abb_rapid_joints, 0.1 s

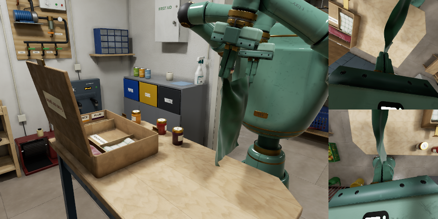R joints 118 11 -91 117 133 -103 123, 334 15 326, 20 1 -98, 24 -97 4, 2. L joints 91 10 -55 73 132 -142 -55, 536 38 366, 8 -18 -98, -18 96 -20, 2. Torso joints 389. Base. Camera 1045 343 438, -65 -70 -30, -73 68 1
T_ROB_R: MoveAbsJ [118.2,11.0,-90.8,116.6,133.4,-103.2,123.2], vmax, fine, tool0;
T_ROB_R: g_MoveTo 1.8;
T_ROB_L: MoveAbsJ [91.1,9.9,-55.0,73.0,132.0,-141.9,-55.3], vmax, fine, tool0;
T_ROB_L: g_MoveTo 1.8;
Set_torso [389.4];
Set_base [0.0,0.0,0.0];

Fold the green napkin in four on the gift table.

T_ROB_R: MoveAbsJ [121.5,6.9,-93.1,109.9,142.2,-104.3,125.9], vmax, fine, tool0;
T_ROB_R: g_MoveTo 0.1;
T_ROB_L: MoveAbsJ [88.9,9.2,-53.9,74.7,127.8,-142.6,-59.5], vmax, fine, tool0;
T_ROB_L: g_MoveTo 0.3;
